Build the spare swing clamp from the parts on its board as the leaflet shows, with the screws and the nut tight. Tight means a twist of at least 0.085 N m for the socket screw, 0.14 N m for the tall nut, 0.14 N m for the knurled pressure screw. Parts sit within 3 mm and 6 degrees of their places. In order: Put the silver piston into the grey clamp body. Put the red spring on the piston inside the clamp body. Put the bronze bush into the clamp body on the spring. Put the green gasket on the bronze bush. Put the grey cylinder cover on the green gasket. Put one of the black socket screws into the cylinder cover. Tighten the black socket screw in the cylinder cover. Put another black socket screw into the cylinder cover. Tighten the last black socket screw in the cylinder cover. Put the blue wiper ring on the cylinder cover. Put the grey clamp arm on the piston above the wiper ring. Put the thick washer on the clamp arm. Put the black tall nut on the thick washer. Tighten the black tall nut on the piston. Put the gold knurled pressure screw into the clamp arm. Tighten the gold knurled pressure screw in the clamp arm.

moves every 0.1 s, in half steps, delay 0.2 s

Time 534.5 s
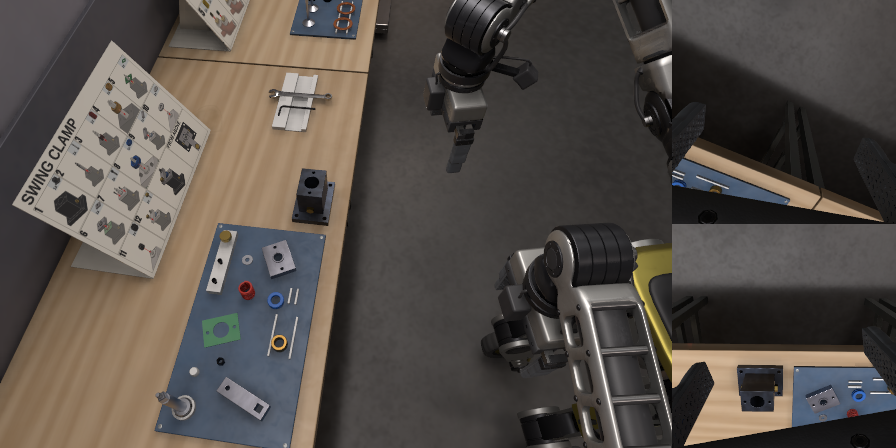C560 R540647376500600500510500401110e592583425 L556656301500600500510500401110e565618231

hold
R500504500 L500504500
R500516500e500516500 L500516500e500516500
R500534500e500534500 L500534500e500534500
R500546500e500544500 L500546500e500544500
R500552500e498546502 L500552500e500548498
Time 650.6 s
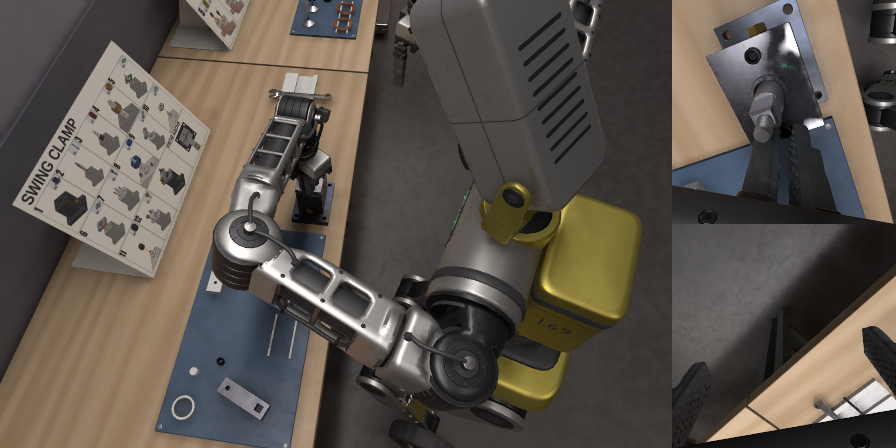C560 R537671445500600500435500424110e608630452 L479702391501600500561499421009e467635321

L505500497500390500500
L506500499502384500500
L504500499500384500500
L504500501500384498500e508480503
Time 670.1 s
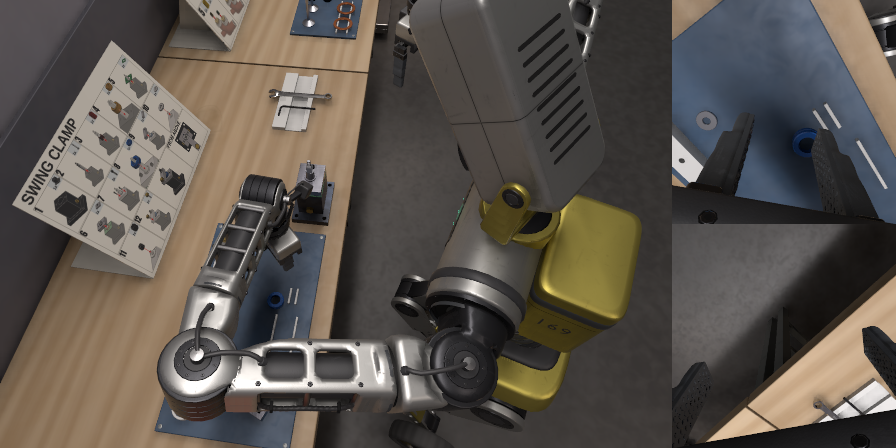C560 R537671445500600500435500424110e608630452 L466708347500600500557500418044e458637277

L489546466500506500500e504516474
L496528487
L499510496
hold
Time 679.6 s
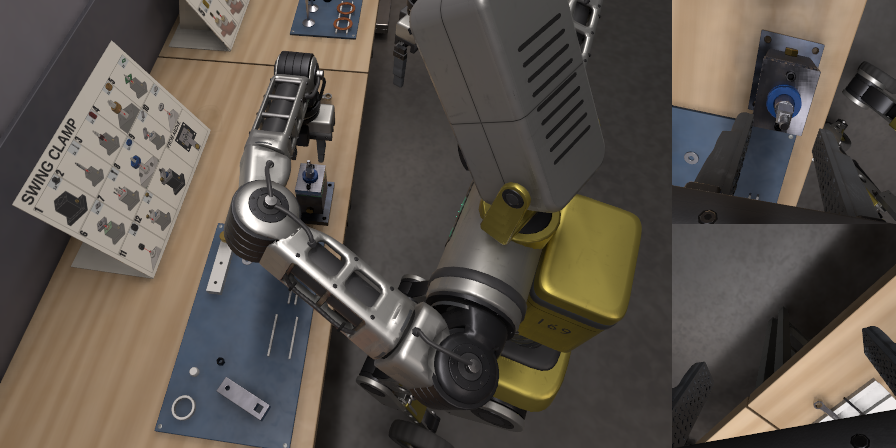C560 R537671445500600500435500424110e608630452 L481686398500600500599500486045e473626327

L486514441500482500500
L478520414500474500500
L474524397500470500500e461486405
L474526389500468500500
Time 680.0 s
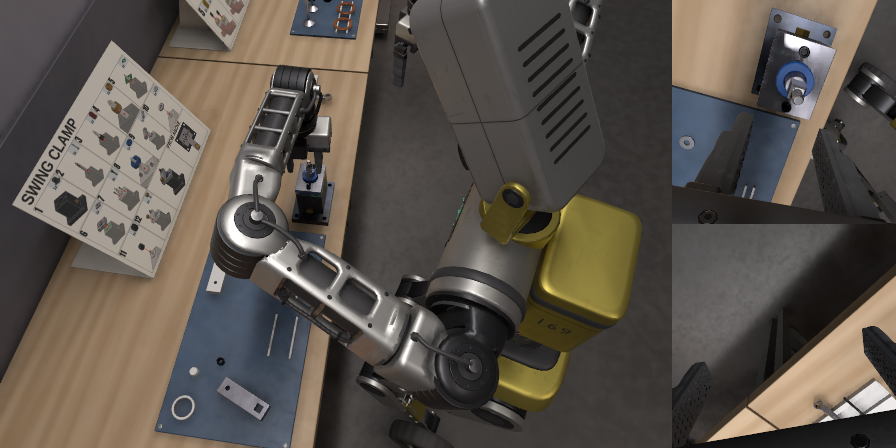C560 R537671445500600500435500424110e608630452 L478688387500600500600500498045e467625316

L472526387498468500500
L472528387498468500500
L472528387498466500500
L474526387500466500500
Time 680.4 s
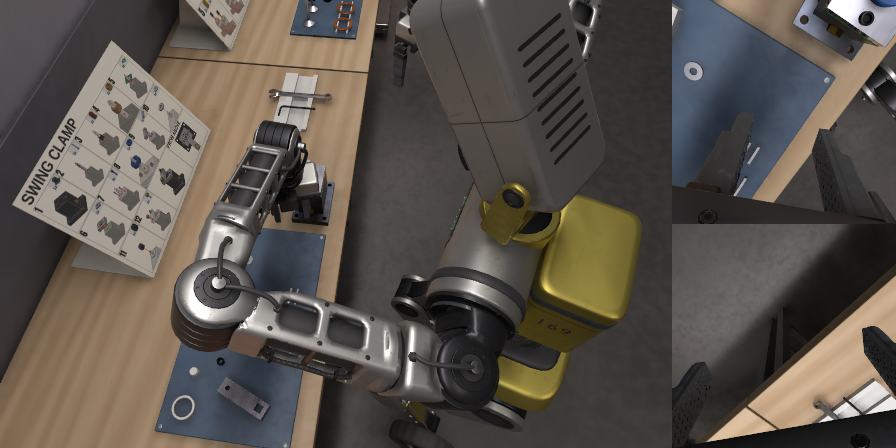C560 R537671445500600500435500424110e608630452 L472694362500600500597500523045e461624292

L474526387500468500500e506510386
L472528387498468500500e516512389
L472528387498466500500e524522388
L472526387498466500500e534526390
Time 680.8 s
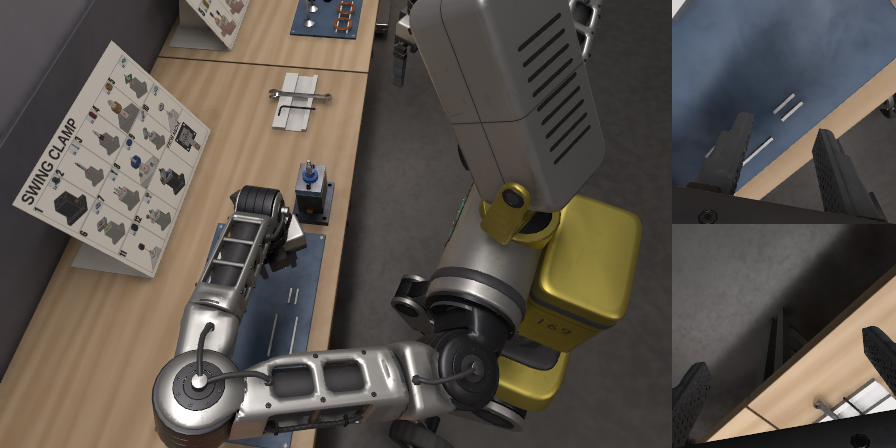C560 R537671445500600500435500424110e608630452 L466701337499600501588500547045e462627267

L472526387498468500500
L472526389498468500500
L474528389498468500500
L474528389500466500500
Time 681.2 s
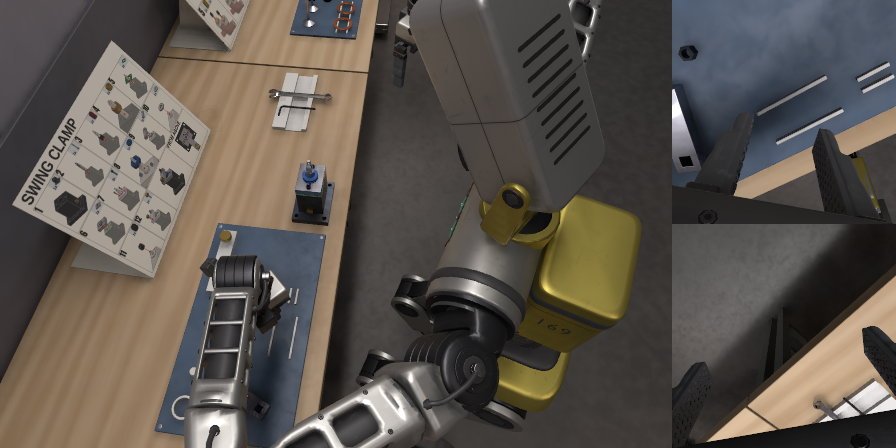C560 R537671445500600500435500424110e608630452 L460706312500600500574500568045e472635242

L473528393500468500497
L481536422498474500500
L490540456498480500500
L495526481498488500500
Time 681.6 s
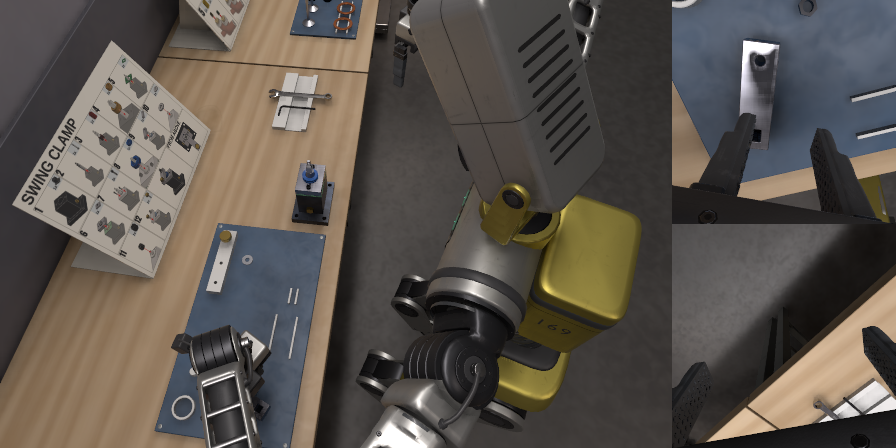C560 R537671444500600500435500424110e608630452 L455713290500600501556499583042e486645226

hold
hold
hold
hold
hold
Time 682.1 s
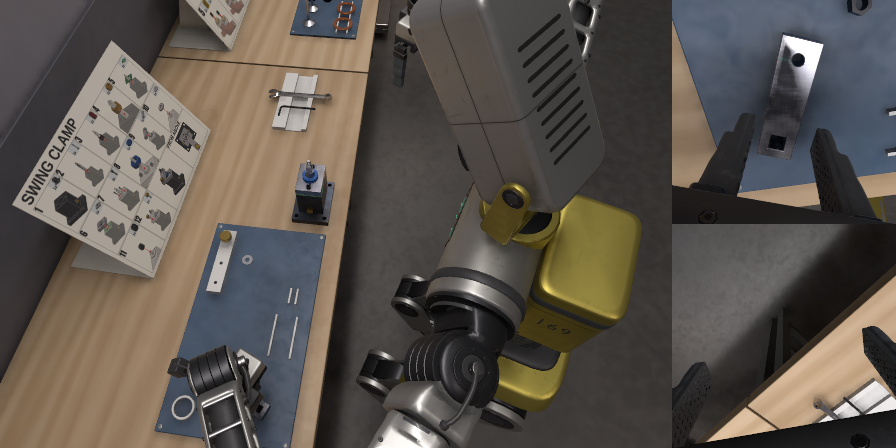C560 R537671445500600500435500424110e608630452 L455717288500600500551500586042e487646225

hold
L500520498
L501540496500498502500
L500542498
L500530500
L500516500
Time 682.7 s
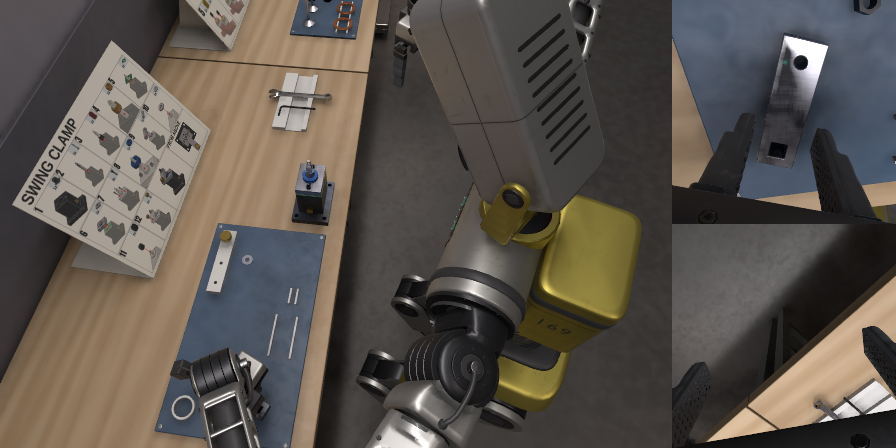C560 R537671445500600500435500424110e608630452 L455722287500600500550500586042e486647226

L500506500
hold
hold
L500500500500500500460
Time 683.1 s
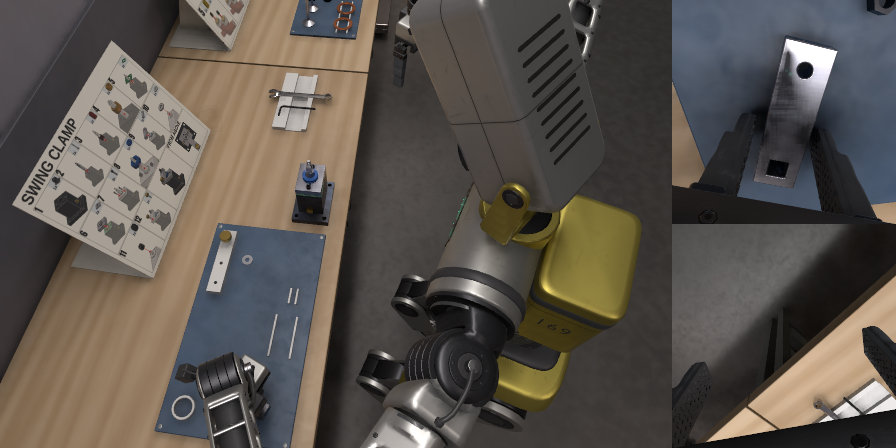C560 R537671445500600500435500424110e608630452 L455725287499600500550500586042e486647226

L500500500500500500460
L500500500500500500467
hold
hold
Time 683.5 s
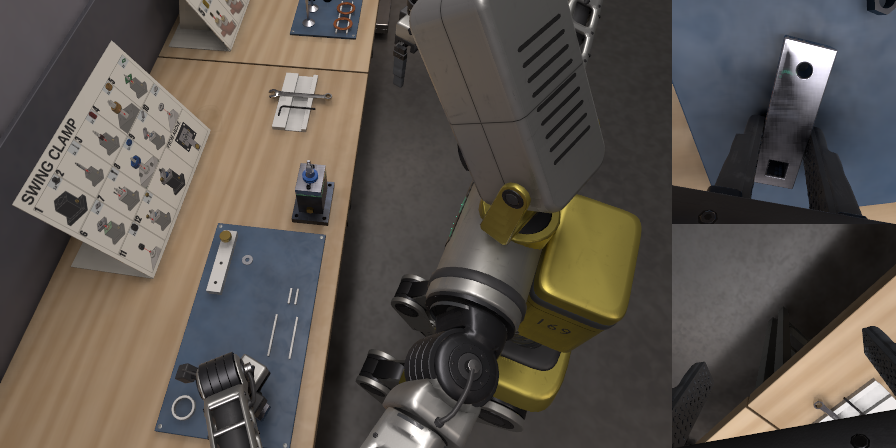C560 R537671445500600500435500424110e608630452 L455725287499600500551500586030e486647226

hold
L504472513500510500500
L510446532500522500500
L517442563500544500500
L524448588500564500500
L528452599500572500500
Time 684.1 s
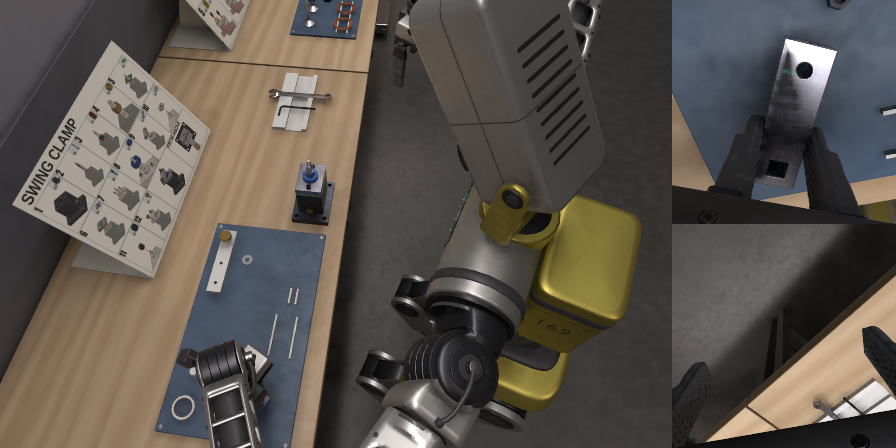C560 R537671444500600500435500424110e608630452 L457717295500600500565500576030e482644230

L528454599502572500500
L528456599502572500500
L528456599500572500500
L528456599500572500500
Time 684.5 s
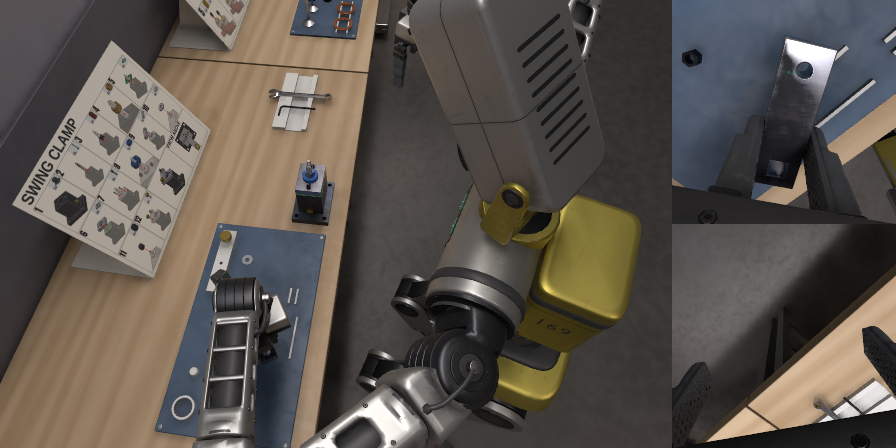C560 R537671445500600500435500424110e608630452 L463707317500600500596500529030e469636247

L528456599502570500500
L528456599502570500500
L528456599500572500500
L528456599500572500500
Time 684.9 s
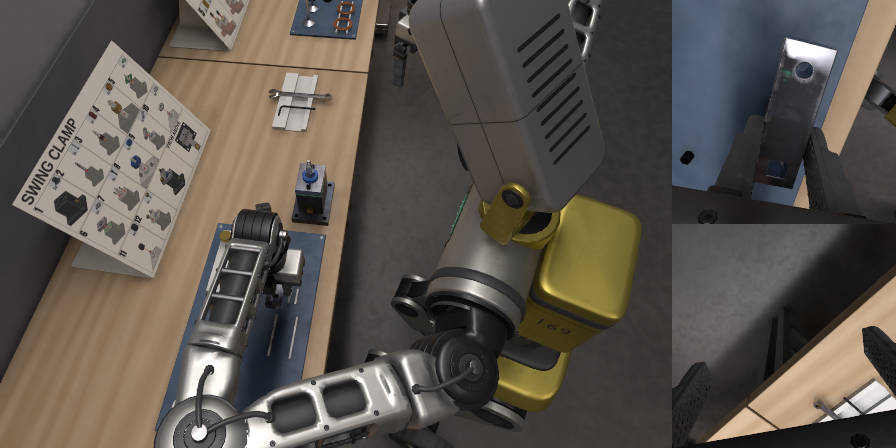C560 R537671445500600500435500424110e608630452 L469698339500600500597500475030e461630268

L528456599502572498500
L528458599502572498500
L530464601502572500500e512488601
L530472603502574500500e519492604
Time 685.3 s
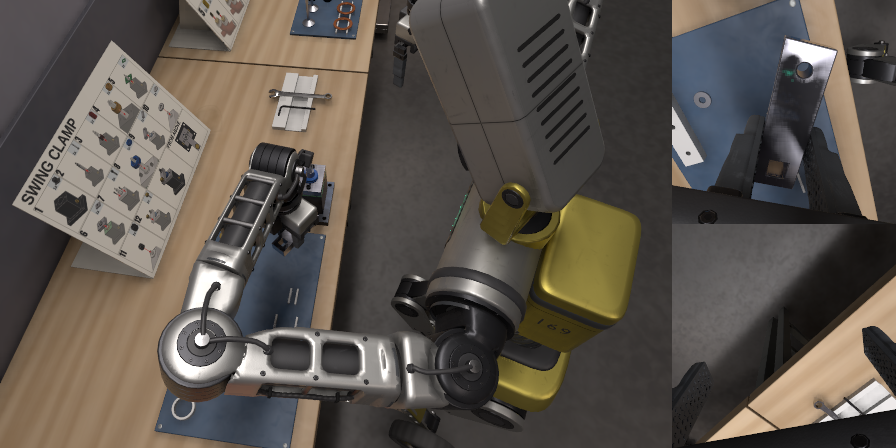C560 R537671445500600500435500424110e608630452 L476689361500600499569499427030e460627291

L529480605500574500500e526502601
L529490605502572500500e532512602
L530494601502568500500e539514595
L525496582502556500500
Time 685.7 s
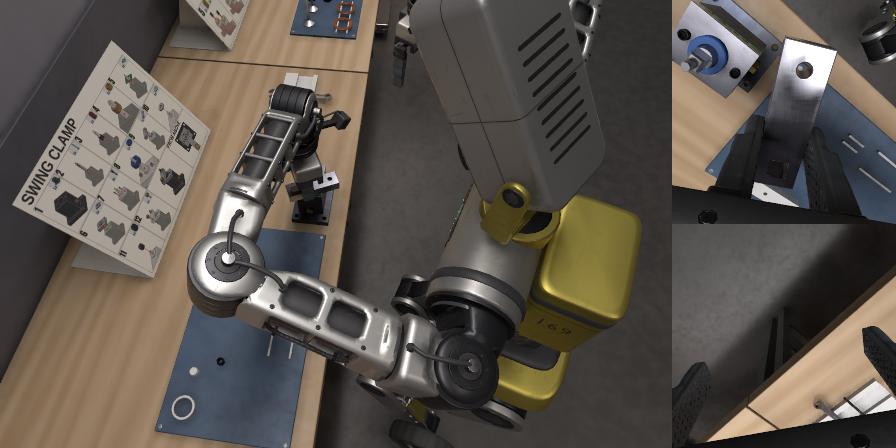C560 R537671445500600500435500424110e608630452 L482685384500600499519499402030e466627314

L516498561502542500500
L506498531502522500500
L501498508
L498498500
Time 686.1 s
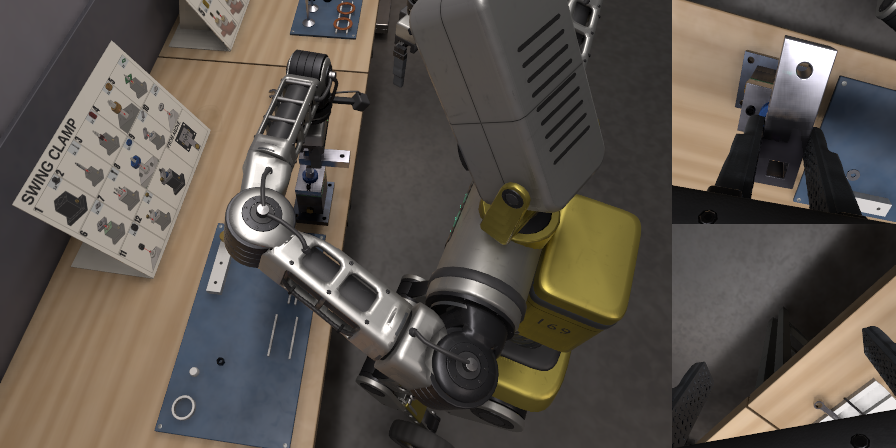C560 R537671445500600500435500424110e608630452 L486684398500600500487500401030e472630327

L498498500500500500500
L500498500
L500502498
L500518498
L500532500
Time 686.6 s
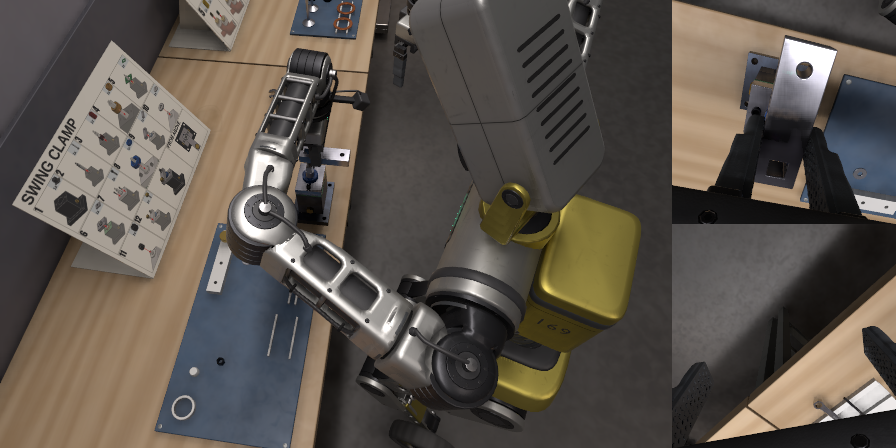C560 R537671445500600500435500424110e608630452 L486685398500600500486500401030e472630327

L500532500
L500524500
L500524500
L500524500
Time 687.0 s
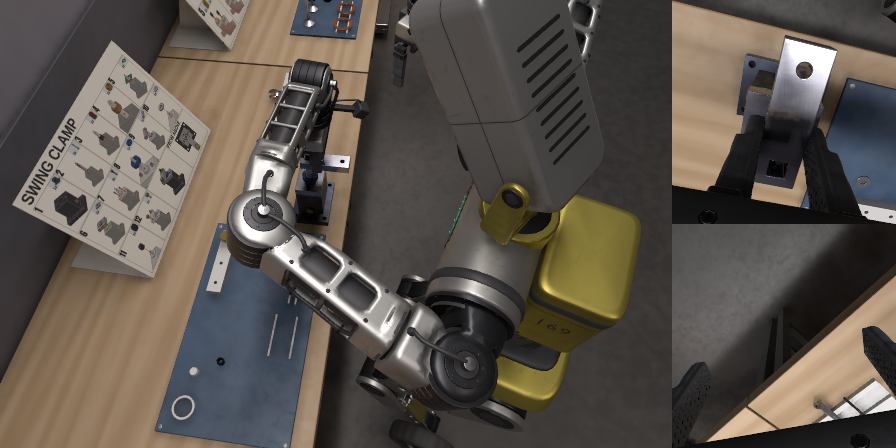C560 R537671445500600500435500424110e608630452 L486691398500600500486500401030e471633327

L500514500
hold
hold
L500500500500502500511
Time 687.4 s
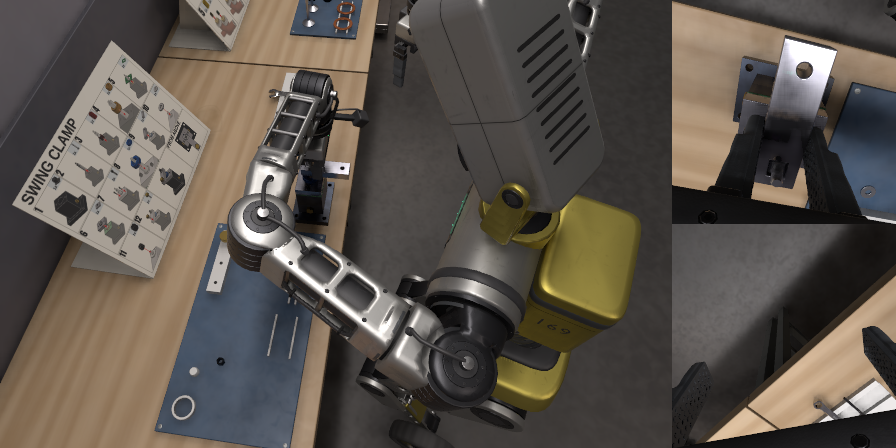C560 R537671445500600500435500424110e608630452 L486695398500600500487500401030e471635327

hold
L500500500500500500500
hold
L500490500
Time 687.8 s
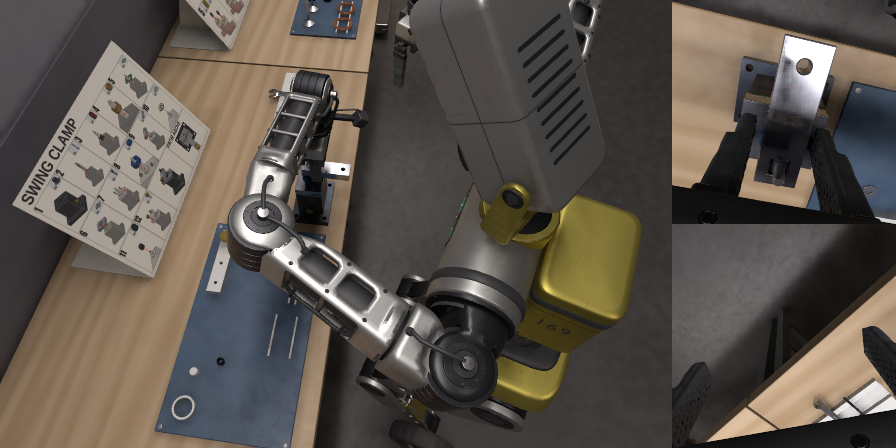C560 R537671445500600500435500424110e608630452 L486695398500600500486500401041e471635327

L500472498
L500460500
L500456500
L500466500
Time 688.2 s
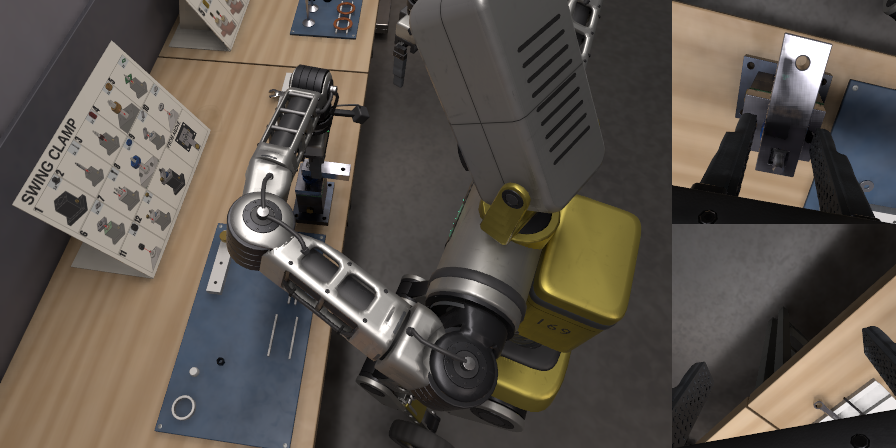C560 R537671445500600500435500424110e608630452 L486690398500600500486500401041e472633327

L502484500
hold
hold
hold
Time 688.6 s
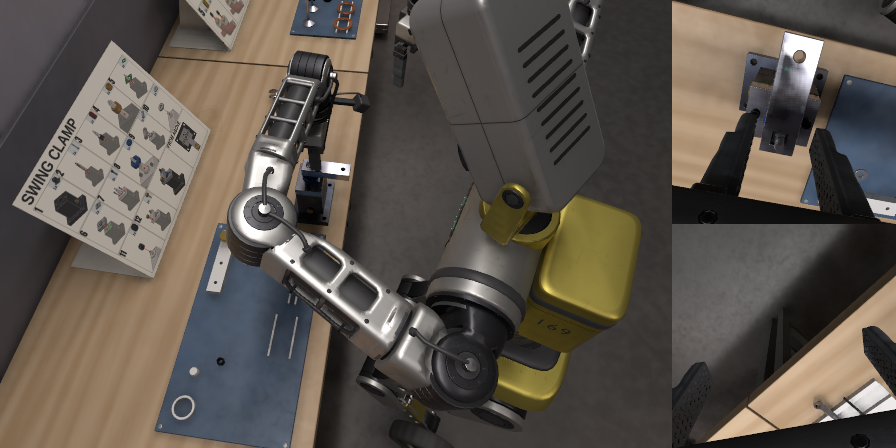C560 R537671445500600500435500424110e608630452 L486686398500600500486500401041e472631327

L473486476
L446476452
L428492435
L421520430
L421550430
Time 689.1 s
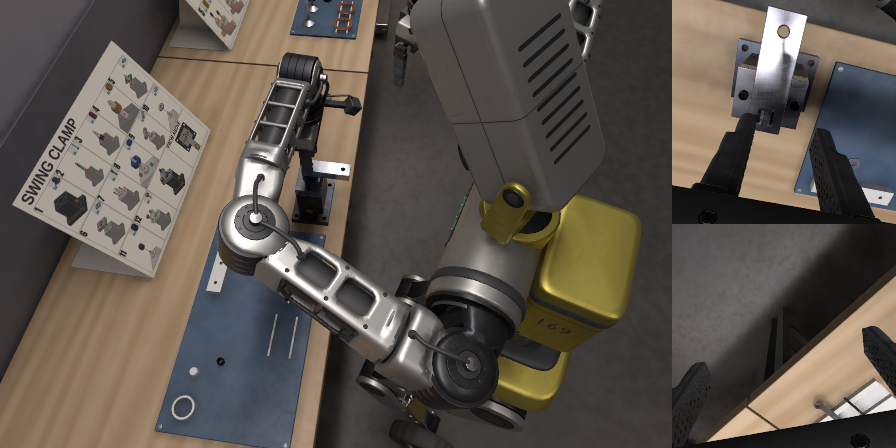C560 R537671445500600500435500424110e608630452 L479683391500600500486500401041e467630317

L428570435498500500497e471528435
L432576438
L432576440
L432578440
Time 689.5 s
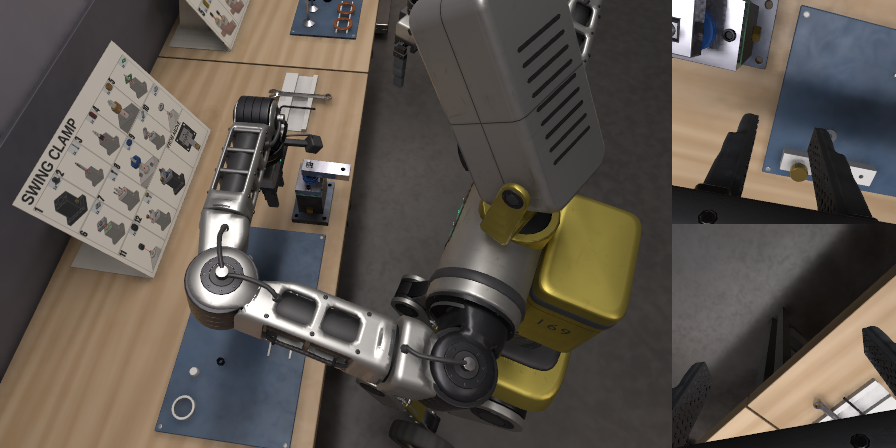C560 R537671445500600500435500424110e608630452 L462694376500600500486500401038e460636302

L436576442
L455568459
L477556478
L491534493
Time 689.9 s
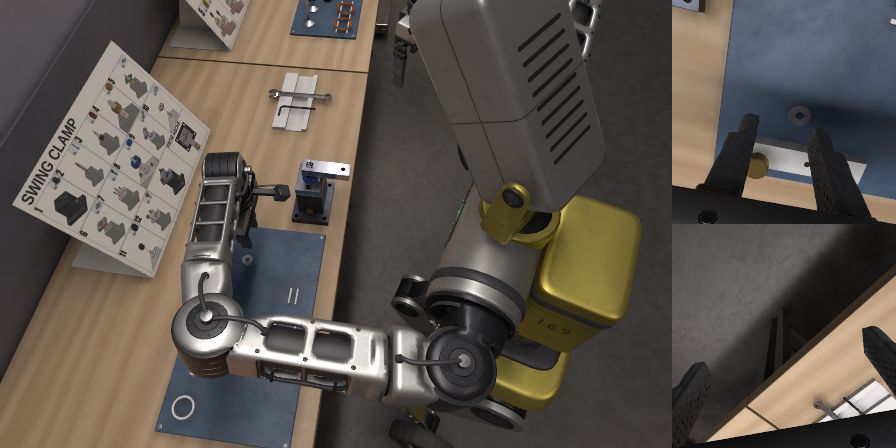C560 R537671445500600500435500424110e608630452 L448711363500600500486500401038e457645292

hold
hold
hold
hold
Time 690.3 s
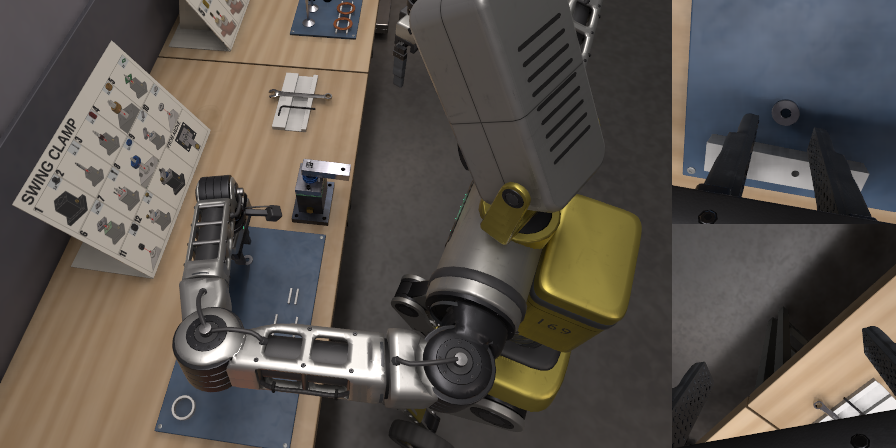C560 R537671445500600500435500424110e608630452 L446717361500600500486500401038e457647292

hold
L500498500
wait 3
L500520498
L502540498
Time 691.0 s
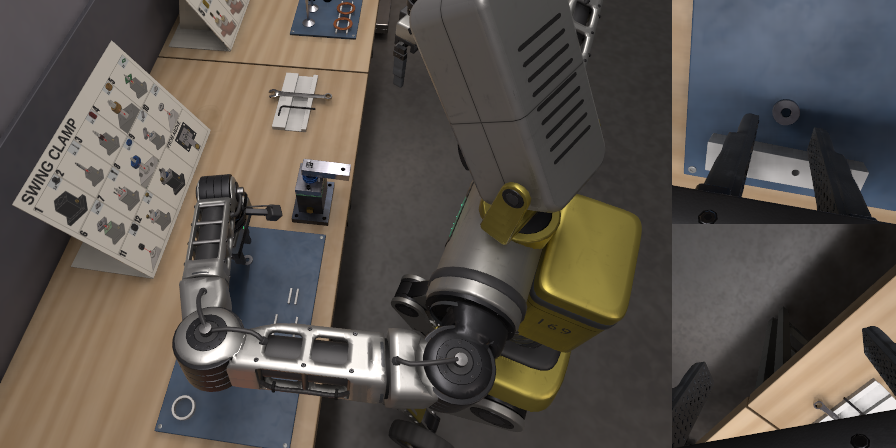C560 R537671445500600500435500424110e608630452 L446717361500600500486500401038e457647292

L502544498
L500532500
L500518500
hold
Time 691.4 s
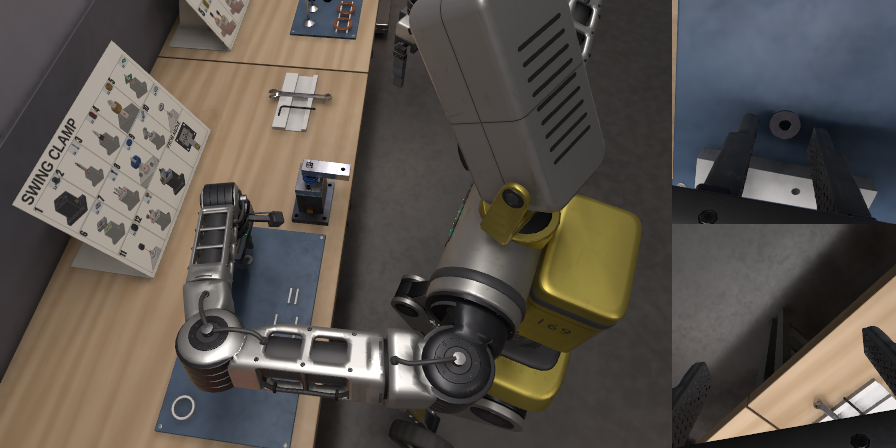C560 R537671445500600500435500424110e608630452 L446725361500600499486499401038e457651293

hold
L500500500502500500462
hold
hold
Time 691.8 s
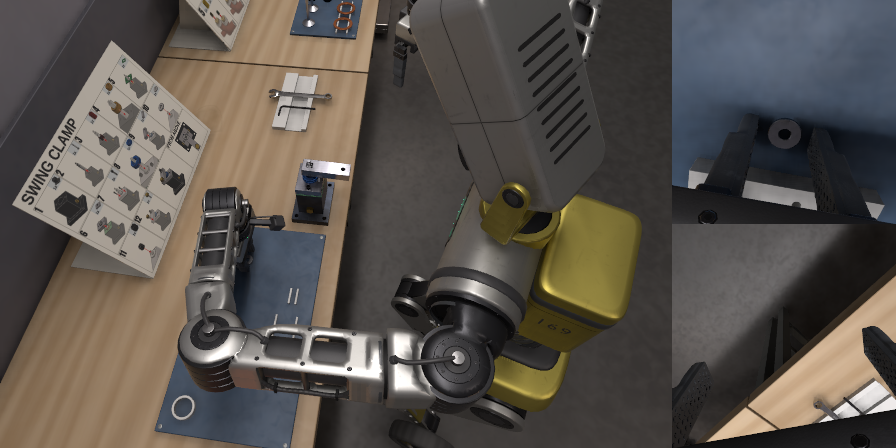C560 R537671445500600500435500424110e608630452 L446726361500600500486500401038e457651293

hold
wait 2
L507470507
L516442516500498500500
L533430535
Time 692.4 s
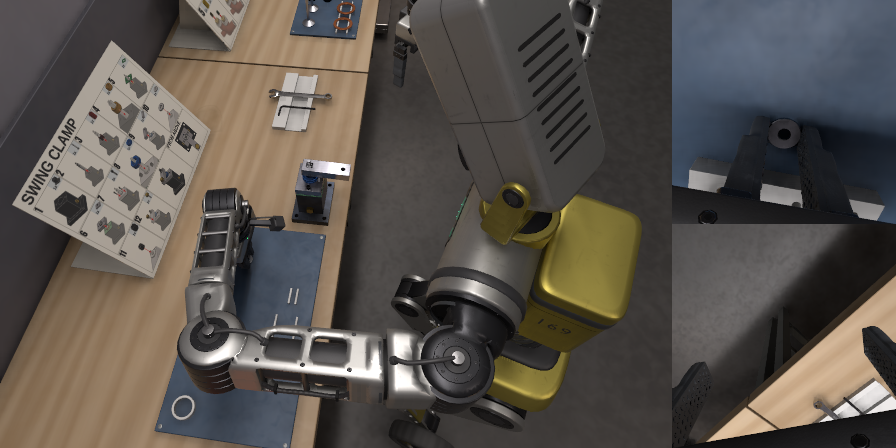C560 R537671445500600500435500424110e608630452 L446726361500600500486500401023e457650292

L549432552498498500500
L556432561498496500500
L558432561
L558432561500496500500e520460557
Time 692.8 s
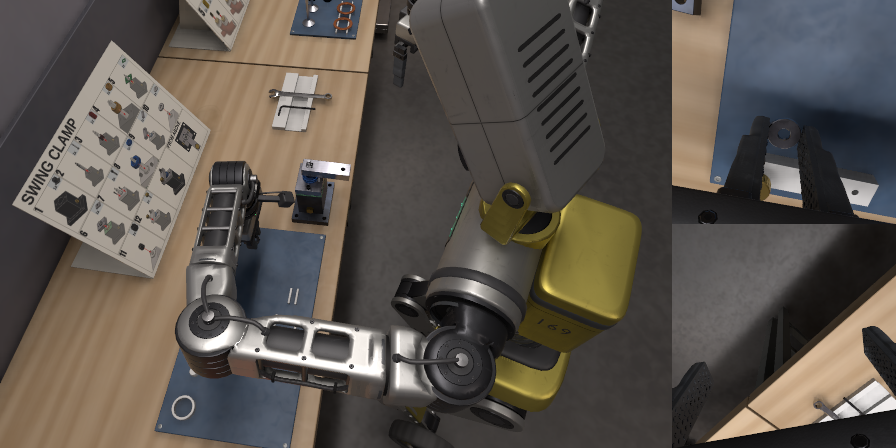C560 R537671445500600500435500424110e608630452 L455710370500600500488500401023e458643301

L556432561500496500500
L556432561500496500500
L556434561
L555436556500496500500
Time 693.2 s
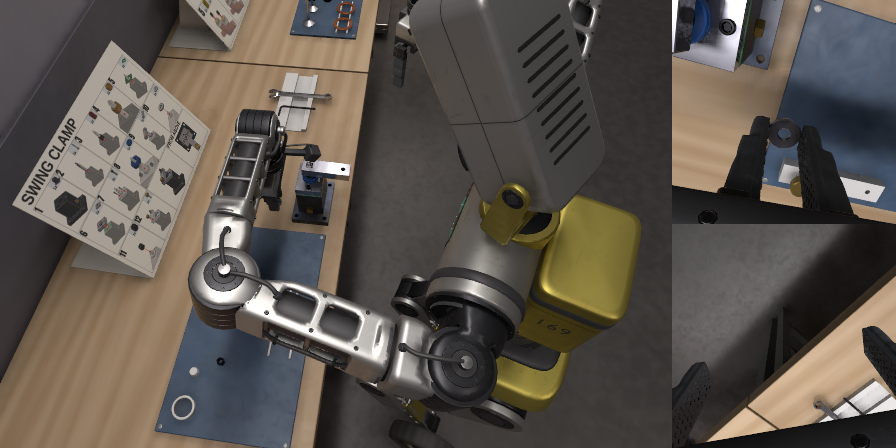C560 R537671445500600500435500424110e608630452 L467695384500600500491499400023e464635314

L551440552
L538454542502498498500
L524470528
L512484514
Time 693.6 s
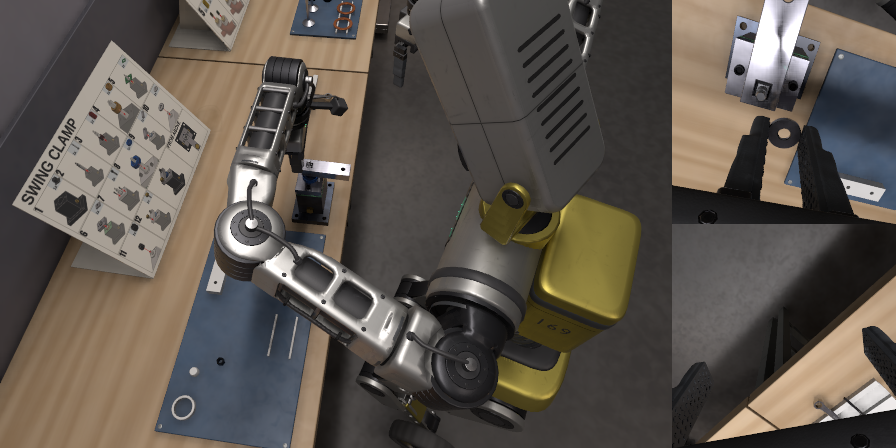C560 R537671445500600500435500424110e608630452 L479681396500600500493500400023e471629325

hold
hold
hold
hold
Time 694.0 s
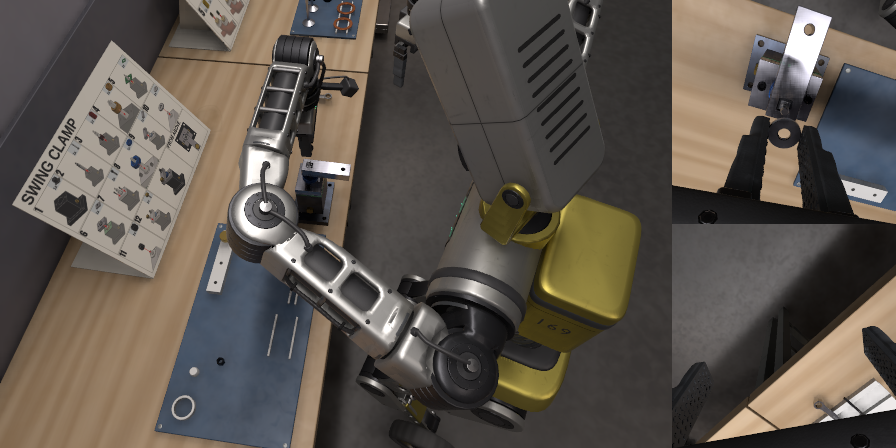C560 R537671445500600500435500424110e608630452 L481678399500600500494500400023e473628327

hold
L498502500
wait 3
L500518500
L500534500
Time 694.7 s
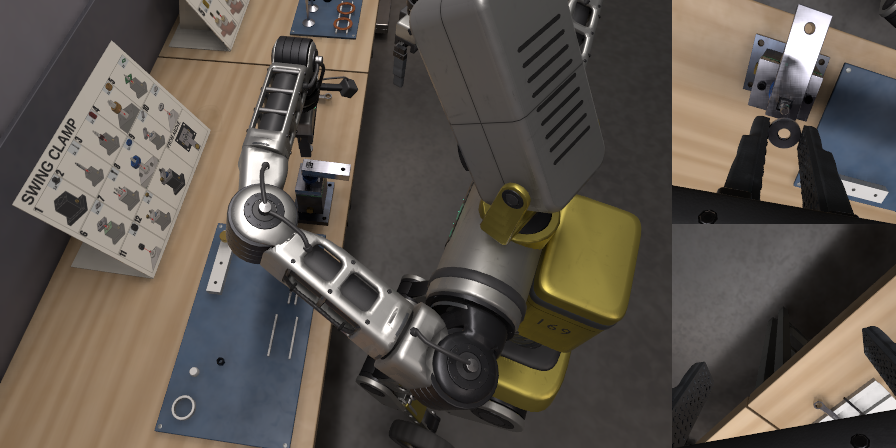C560 R537671445500600500435500424110e608630452 L481679398500600500494500400023e473628327

L500538500
L500536500
L500528498
L500520498
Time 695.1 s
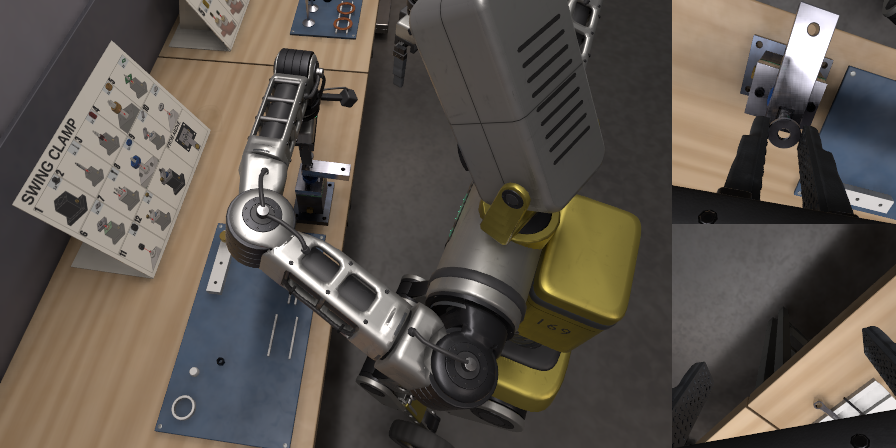C560 R537671445500600500435500424110e608630452 L481686399500600500494500400023e471632327

L500518500
L500520502
L500512500
hold
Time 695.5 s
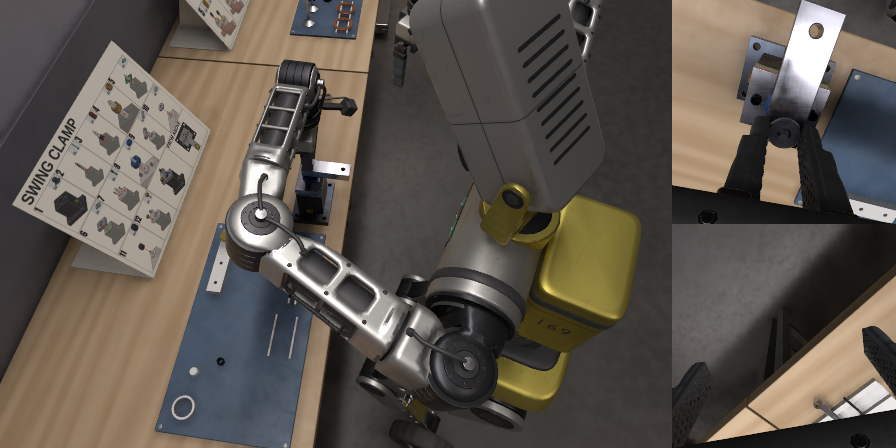C560 R537671445500600500435500424110e608630452 L481691398500600500494500400023e471634327

hold
hold
L500500500500500502512
hold
hold
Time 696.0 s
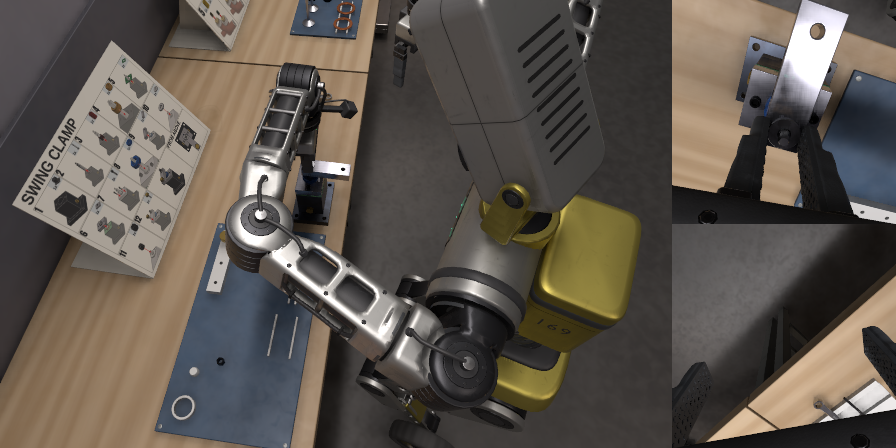C560 R537671445500600500435500424110e608630452 L481691398500600500494500400028e471634327

hold
L500488500
L500468500
L500464500
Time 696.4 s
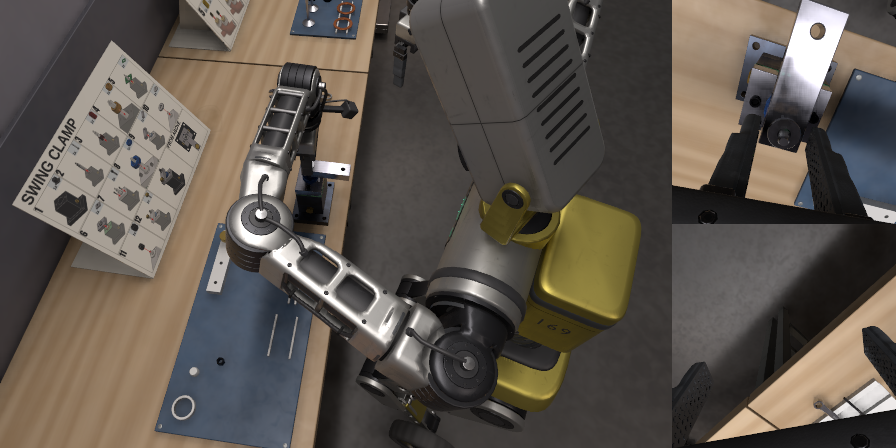C560 R537671445500600500435500424110e608630452 L481690398499600500494500400035e471634327

L500480500
hold
hold
L484490467500480500500
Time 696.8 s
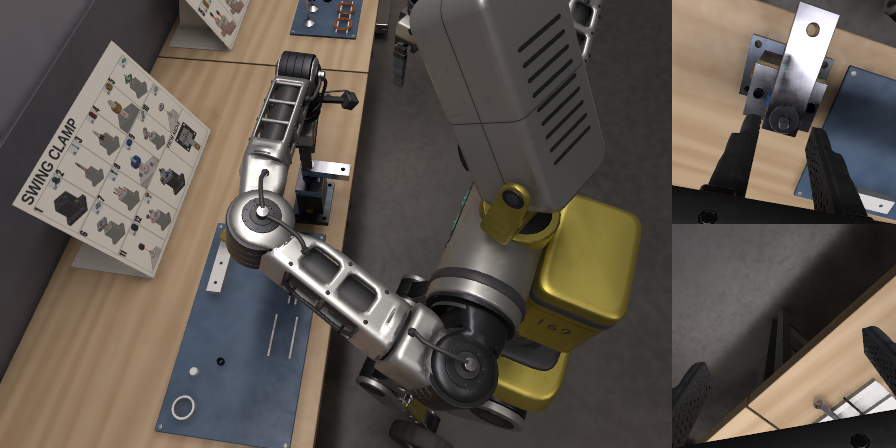C560 R537671445500600500435500424110e608630452 L481686398499600500494500400035e471632327

L467482433500458500500
L456496411500444498500e460482415
L454518400498438498497
L452530396498436500500
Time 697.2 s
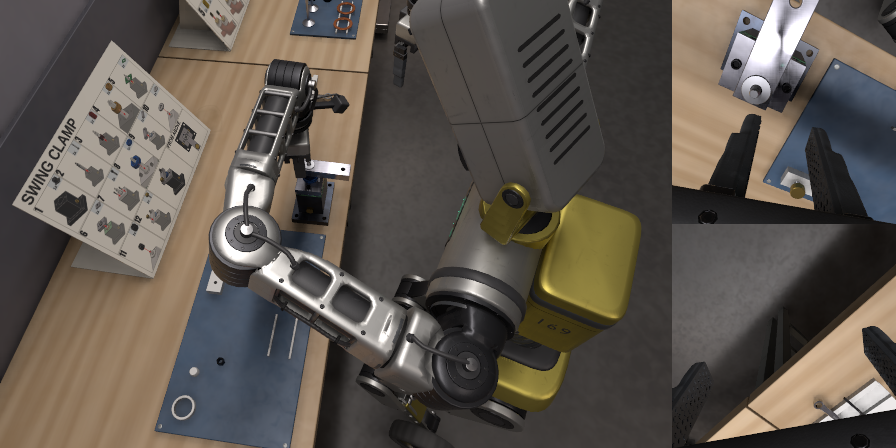C560 R537671445500600500435500424110e608630452 L475684386500600500521500402035e465629314

L452536396500436500500
L452538398500436500500
L452540398498436500500
L452540396498436500500
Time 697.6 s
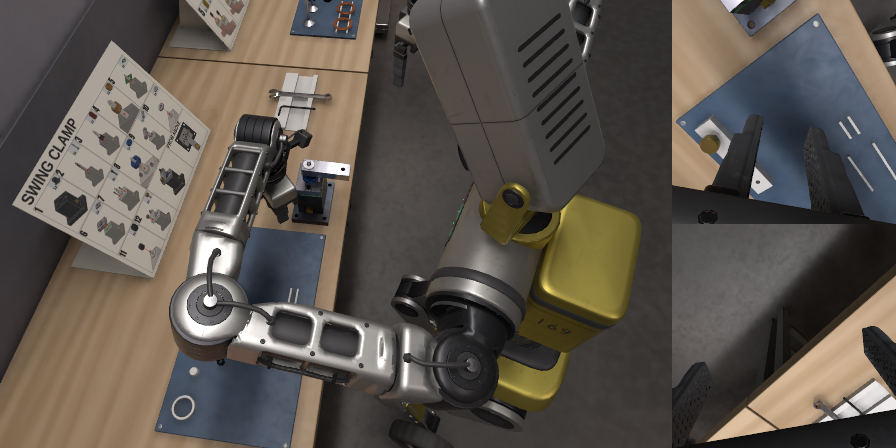C560 R537671445500600500435500424110e608630452 L464691363499600501565501424032e459631291

L452538398500438500500e505516398
L452538398500438500500e512516403
L452538398500436500497e519516410
L452540398498436500500
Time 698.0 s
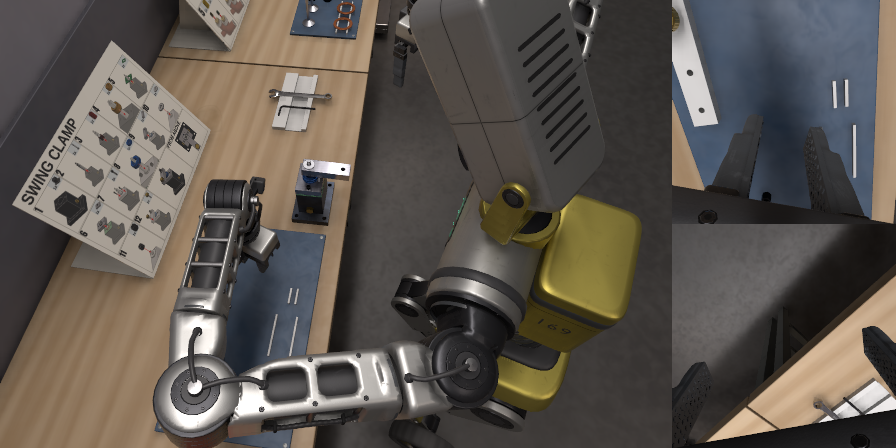C560 R537671445500600500435500424110e608630452 L454700340500600500593501463032e460635269

L452538398500438500500
L450538398500438500500
L453540402498440500500
L468544431500448500500
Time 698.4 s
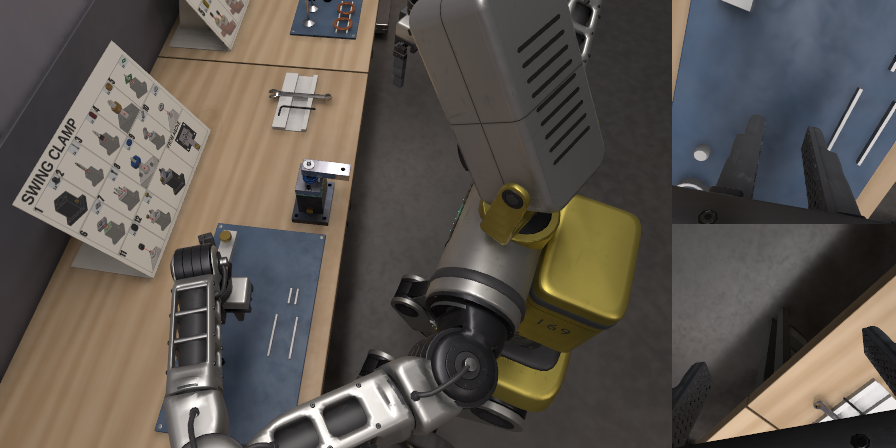C560 R537671445500600500435500424110e608630452 L443709317500600500599500511029e466640250

L483544463500460500500
L494526485498478500500
L497508495
hold
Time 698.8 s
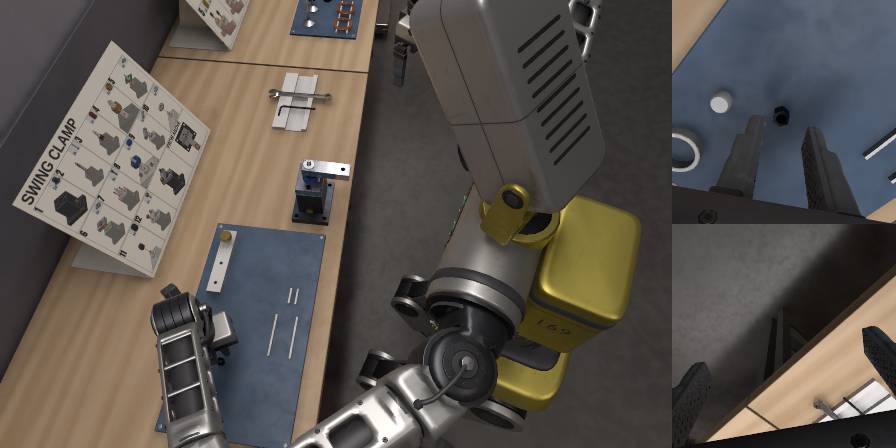C560 R537671445500600500435500424110e608630452 L439717307501600500591500541029e469644244

hold
L502520500
L502538498e495504507
L500538498
L498526500
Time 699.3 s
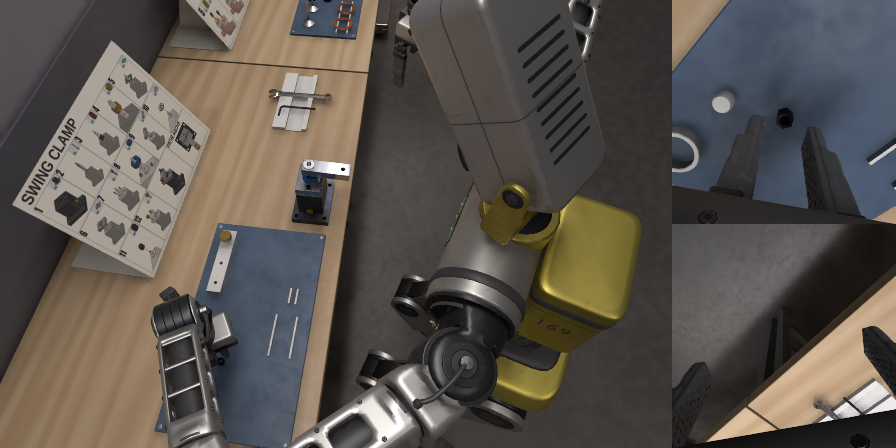C560 R537671445500600500435500424110e608630452 L439720307500600499591500541029e469645245

L500516500
hold
hold
L500500500502502500471
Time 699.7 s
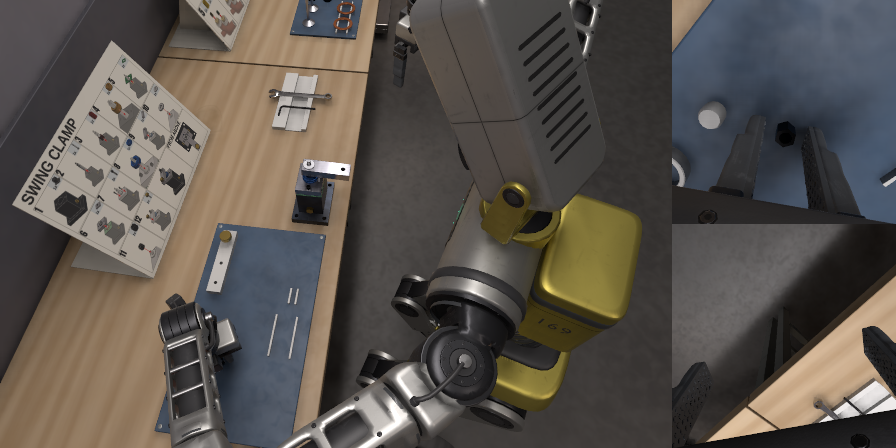C560 R537671445500600500435500424110e608630452 L438725307500600500591500541029e468646246

hold
L500500500500500500500
hold
hold
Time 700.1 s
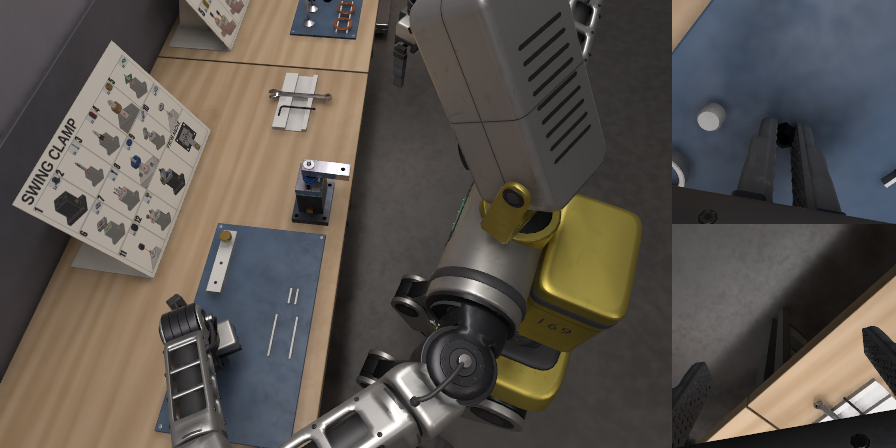C560 R537671445500600500435500424110e608630452 L438725307500600500592500540012e468646246

hold
L506472513500490500500
L516446533500480500500
L529444563500464500500
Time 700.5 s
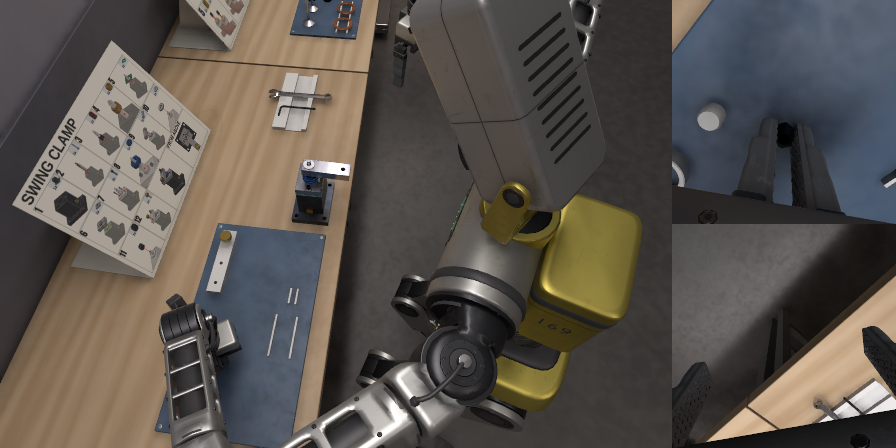C560 R537671445500600500435500424110e608630452 L439723308500600500590500543012e468645246

L540454587500448500500
L545458595500440500500e470474568
L545458595500440500500e473468575
L547458598500440498500
